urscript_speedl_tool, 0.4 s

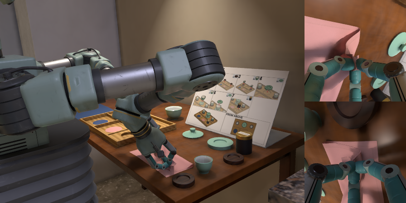R 18 414 819, 44 85 29, -89 37 25, 0, tips 0 -6 142, 4 3 142, -5 0 142. L -22 378 991, 44 85 30, 10 -37 92, 1, tips 0 8 144, 7 -5 143, -7 -4 143. Base. Camera 442, -2 24 97, 100 7 0

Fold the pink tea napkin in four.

speedl(in_tool([0.000, 0.000, 0.000, 0.00, 0.00, 0.00]), a=5) # right
rq_move(204) # right
set_thumb([0.000, 0.000, 0.000]) # right
set_index([0.000, 0.000, 0.000]) # right
set_middle([0.000, 0.000, 0.000]) # right
speedl(in_tool([0.049, -0.028, 0.004, 0.00, 0.00, 0.00]), a=5) # left
rq_move(205) # left
set_thumb([0.000, 0.000, 0.000]) # left
set_index([0.000, 0.000, 0.000]) # left
set_middle([0.000, 0.000, 0.000]) # left
set_base([0.000, 0.000, 0.000])
